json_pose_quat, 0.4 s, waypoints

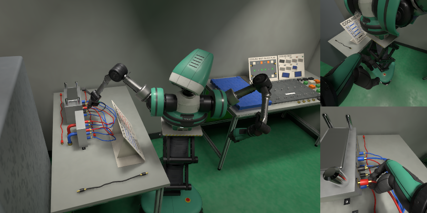R -292 -706 977, 0 -49 -87, -97 23 -13, 5, tips 14 30 125, 24 48 125, 6 52 126, -10 40 62, -21 39 56. L 254 291 1143, -35 20 -92, 32 94 9, 29, tips 15 -25 124, 24 -69 125, 7 -68 125, -10 -40 66, -21 -39 60. Base. Camera 1317 -335 2093, -82 10 -56, 7 99 8
{"right": {"position": [-0.292, -0.706, 0.977], "rotation": [0.151, 0.589, -0.768, 0.200], "gripper": 0.005, "thumb": [0.014, 0.030, 0.125], "index": [0.024, 0.048, 0.125], "middle": [0.006, 0.052, 0.126], "ring": [-0.010, 0.040, 0.062], "little": [-0.021, 0.039, 0.056]}, "left": {"position": [0.254, 0.291, 1.143], "rotation": [0.192, -0.153, -0.967, -0.074], "gripper": 0.029, "thumb": [0.015, -0.025, 0.124], "index": [0.024, -0.069, 0.125], "middle": [0.007, -0.068, 0.125], "ring": [-0.010, -0.040, 0.066], "little": [-0.021, -0.039, 0.060]}, "base": [0.000, 0.000, 0.000]}

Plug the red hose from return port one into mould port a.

{"right": {"position": [-0.285, -0.721, 0.976], "rotation": [0.151, 0.589, -0.768, 0.201], "gripper": 0.000, "thumb": [0.016, 0.050, 0.119], "index": [0.022, 0.040, 0.122], "middle": [0.005, 0.043, 0.122], "ring": [-0.010, 0.041, 0.058], "little": [-0.021, 0.040, 0.053]}, "left": {"middle": [0.007, -0.069, 0.125], "little": [-0.021, -0.040, 0.059]}, "base": [0.000, 0.000, -0.001]}
